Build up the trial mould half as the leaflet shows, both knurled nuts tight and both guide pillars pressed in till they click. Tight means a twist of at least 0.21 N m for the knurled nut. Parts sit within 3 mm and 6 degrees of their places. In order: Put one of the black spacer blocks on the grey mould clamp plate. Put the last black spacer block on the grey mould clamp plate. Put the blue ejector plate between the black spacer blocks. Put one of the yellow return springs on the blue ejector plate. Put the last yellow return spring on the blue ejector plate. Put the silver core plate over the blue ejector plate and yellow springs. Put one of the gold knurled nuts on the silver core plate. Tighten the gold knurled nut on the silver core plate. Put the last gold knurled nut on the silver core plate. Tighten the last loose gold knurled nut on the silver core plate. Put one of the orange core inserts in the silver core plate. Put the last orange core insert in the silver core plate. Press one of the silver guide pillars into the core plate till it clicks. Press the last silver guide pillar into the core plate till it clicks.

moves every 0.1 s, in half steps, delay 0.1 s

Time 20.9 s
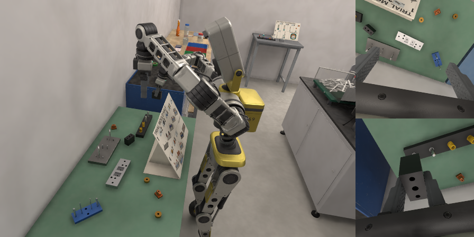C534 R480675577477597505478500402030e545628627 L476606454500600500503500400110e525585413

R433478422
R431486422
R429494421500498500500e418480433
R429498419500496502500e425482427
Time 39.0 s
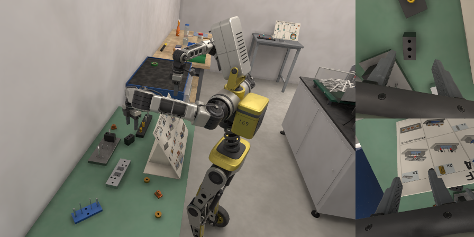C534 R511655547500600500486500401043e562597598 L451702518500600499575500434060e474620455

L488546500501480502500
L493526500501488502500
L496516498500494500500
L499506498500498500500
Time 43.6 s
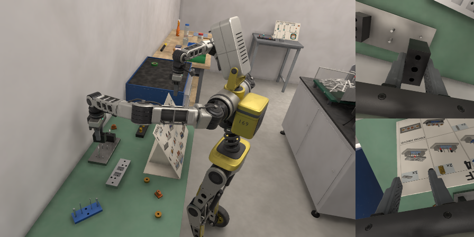C534 R511655547500600500486500401043e562597598 L417692479501600501491501400030e476624439

L498514497
L503508501
L502504499
hold
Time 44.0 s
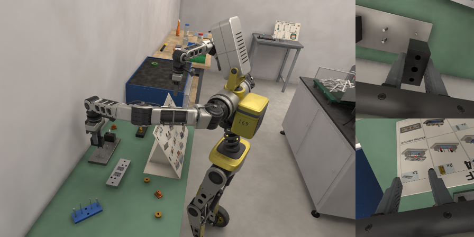C534 R511655547500600500486500401043e562597598 L415696477500600500485500401030e475626440

hold
L501496502
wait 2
L503500501
L503506501
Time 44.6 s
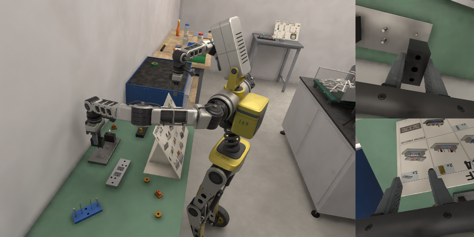C534 R511655547500600500486500401043e562597598 L415696477500600500485500401030e475627440

L500510500
L500512500
L501516502
L501520502
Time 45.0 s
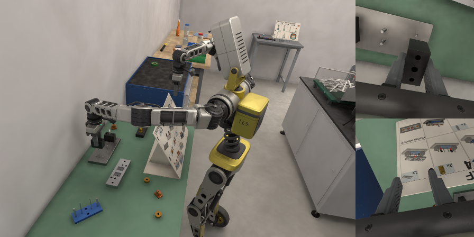C534 R511655547500600500486500401043e562597598 L415699477500600500485500401030e475628440

L500512500
L500502500
L501496502501500502500
hold
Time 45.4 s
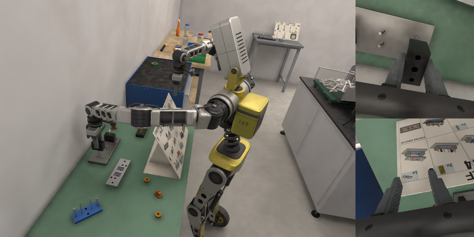C534 R511655547500600500486500401043e562597598 L415702477500600500485500401030e475629440

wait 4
L501494502
hold
hold
L501518502
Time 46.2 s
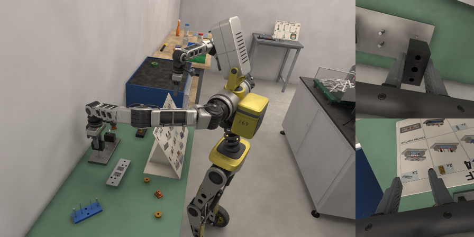C534 R511655547500600500486500401043e562597598 L415702477500600500485500401030e475629440

L500542500
L502554499
L502548499
L500532500
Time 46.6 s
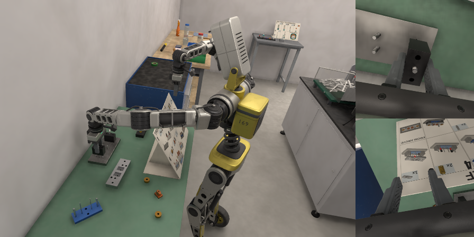C534 R511655547500600500486500401043e562597598 L415712477500600500485500401030e474633441

L500520500
L502514499
L502514499
L502508499
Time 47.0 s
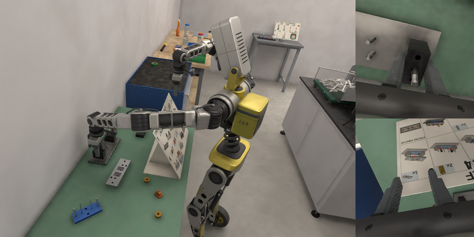C534 R511655547500600500486500401043e562597598 L415717477499600500485500401030e474636443

hold
hold
L502498499500500500514
L502498499500500500512
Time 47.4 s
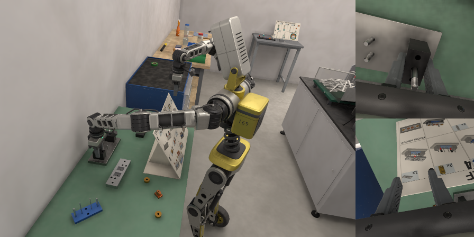C534 R511655547500600500486500401043e562597598 L415718477499600500485500401032e474637443

hold
hold
L500498500
L502472499
L502444499
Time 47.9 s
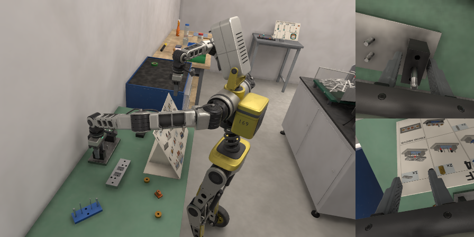C534 R511655547500600500486500401043e562597598 L416718477500600500485500401042e474637443

L499422498
L498414494499498498538e507456486
L504428466499490498500
L513452432500480500500
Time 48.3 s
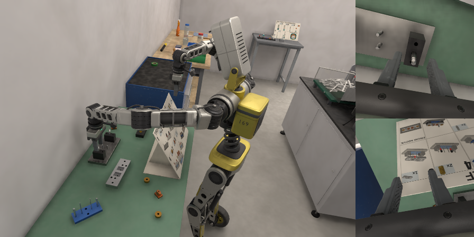C534 R511655547500600500486500401043e562598598 L415702476499600500486500401056e475629439

L515480405500474500500
L512502393502470499500
L508514390502468499500
L508516390499468498500
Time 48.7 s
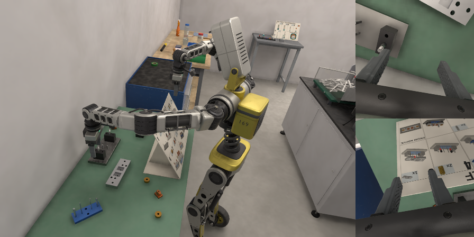C534 R511655547500600500486500401043e562598598 L418697458499600501504501400080e481627425

L510514389499470498500
L511514388500468500500
L512514390498468501500
L513514391498470501500
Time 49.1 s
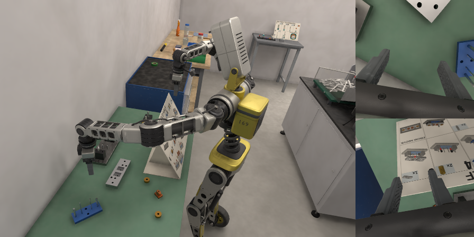C534 R511655547500600500486500401043e562598598 L420700434500600501528501404080e488630413

L512512390500470500500
L509512392500470500500
L507510407500474500500
L507508426500478500500
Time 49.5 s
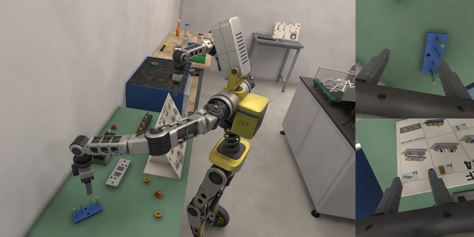C534 R511655547500600500486500401043e562598598 L422703410500600501549501413080e493633407

L505504452500486500500
L503502475497494499500
L499500491497498499500
hold
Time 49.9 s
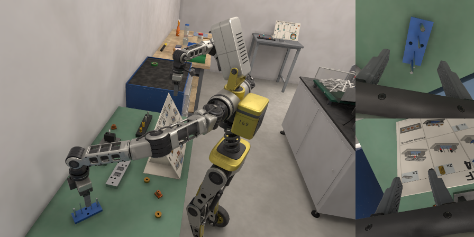C534 R511655547500600500486500401043e562598598 L423704398500600500558500419080e493634407

hold
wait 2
L500500500
L499502498
hold
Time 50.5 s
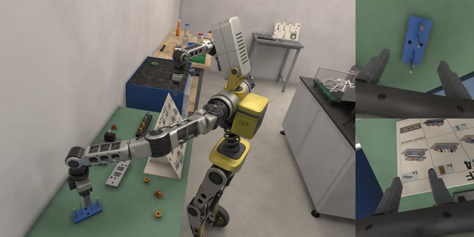C534 R511655547500600500486500401043e562598598 L423704398500600500559500419080e493634407

hold
hold
L502526499
L502552496
L502566496
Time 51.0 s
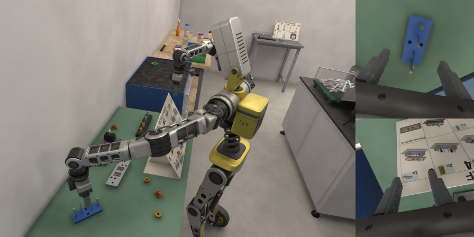C534 R511655547500600500486500401043e562598598 L423706398500600500559500419080e493634407

L499566498
L499562498
L500554500501500502500
L501542502
